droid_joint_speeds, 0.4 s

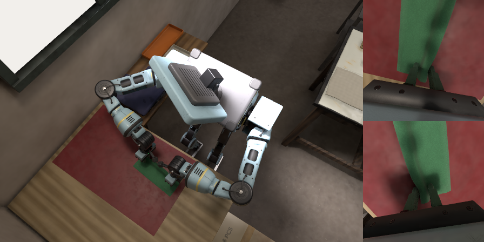R joints 122 43 -110 123 71 -73 -2, 444 -177 16, 17 -1 -99, 98 -8 17, 26. L joints 113 18 -99 106 72 -80 -4, 462 22 16, 17 -2 -99, -98 8 -17, 26. Torso joints 380. Base. Camera 684 223 1364, -36 -24 -90, -55 83 0

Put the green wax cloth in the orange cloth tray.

[-0.04, 0.03, -0.10, 0.36, -0.78, -0.15, 0.51, 0.77, 0.06, 0.01, -0.17, 0.37, -0.62, -0.04, 0.48, 0.77, -0.001, 0.000, 0.000, 0.000]
